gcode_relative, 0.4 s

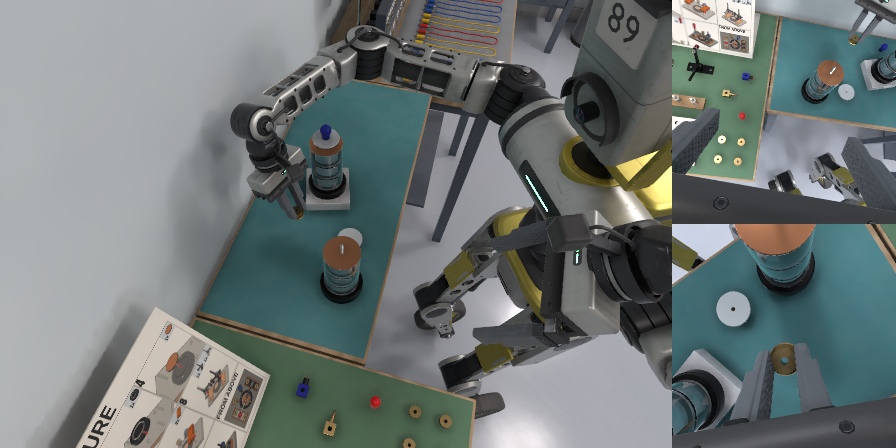R 490 -172 169, -23 26 -94, 75 66 0, 20. L 292 170 426, 50 -32 -81, -54 -84 0, 110. Base. Camera 511 325 867, -11 -53 -84, -98 21 -1

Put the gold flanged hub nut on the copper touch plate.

T1 G91 G1 X-38.0 Y63.8 Z29.2 A0.9 B1.4 C22.8 S9.5
